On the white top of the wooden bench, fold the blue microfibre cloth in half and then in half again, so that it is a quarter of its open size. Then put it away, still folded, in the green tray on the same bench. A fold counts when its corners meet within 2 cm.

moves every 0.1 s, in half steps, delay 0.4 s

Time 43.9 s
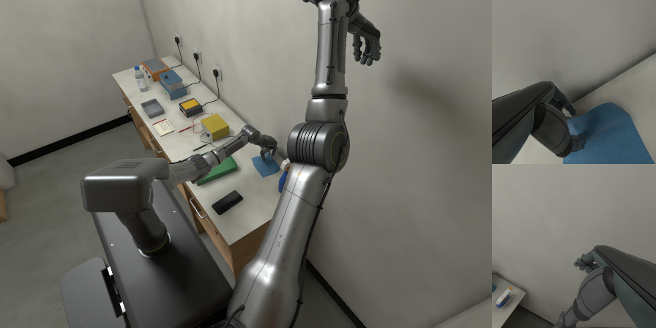C548 R566603430500600500583500556114t518487647i525624648m505625649r485625645l467623622e535608353 L524788520499600500420499440025t518474648i518414649m508448588r488452579l475454571e437732450

L461538459498518500500t500499500i500502500m500500501
L473554470t501492498i501509498m500500498r500500498l500500499
L486554482t500500501i499500500m500500501r501500500l500500501
L493542491t500502500r500500501l500500501
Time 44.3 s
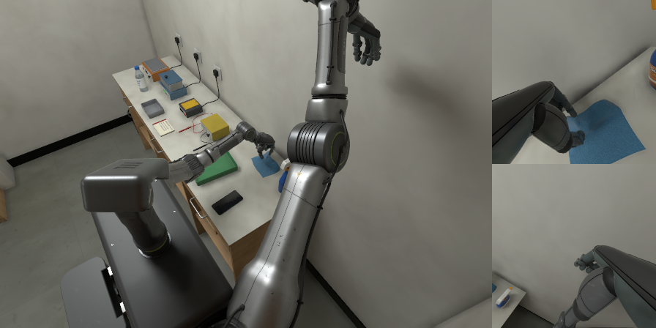C548 R565603430500600500583500556114t518487647i525624648m505625649r485625645l467623622e535608353 L518782514500600501413500451012t518466647i519423649m508448588r488452578l475454571e427735450

L499524496t499505501m500500501l500500501
L499514496
hold
hold
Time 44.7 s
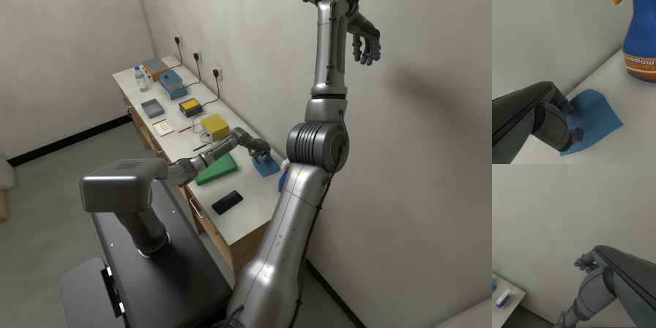C548 R566603430500600500583500556114t518487647i525624648m505625649r485625645l467623622e535608353 L514790510500600500410500456009t518464648i519425648m508448588r489452578l475454571e424738447

hold
hold
L498502498
Li500499500
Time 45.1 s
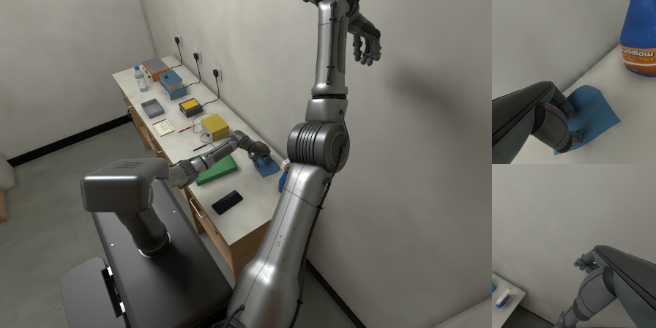C548 R565603430500600500583500556114t518487647i525624648m505625649r485625645l467623622e535608353 L514793510500600500410500456014t518467648i518422649m508448588r488452579l474454571e424738446

L498504498
hold
hold
R499500496
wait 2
L489502493500498500500
